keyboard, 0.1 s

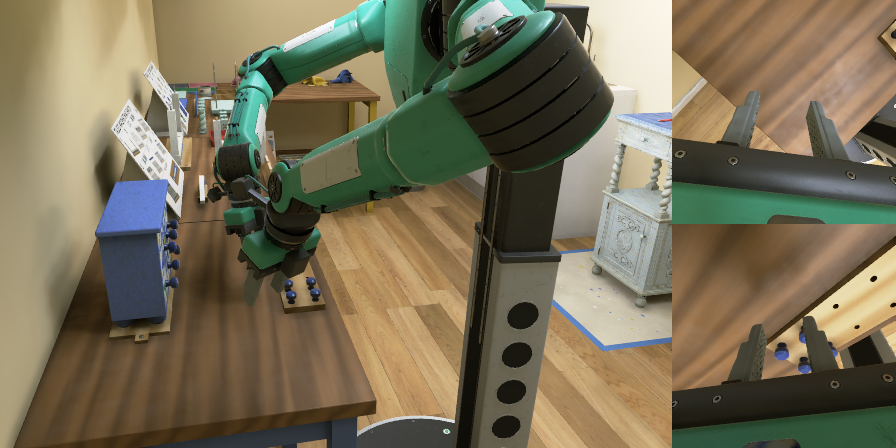R -157 541 1098, 17 98 -13, 42 5 91, 36. L -106 440 789, -31 90 29, 68 0 73, 46. Base. Camera 625, 0 39 92, 100 -1 0

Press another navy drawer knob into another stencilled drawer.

R> d6 w1 k1 e2 l3
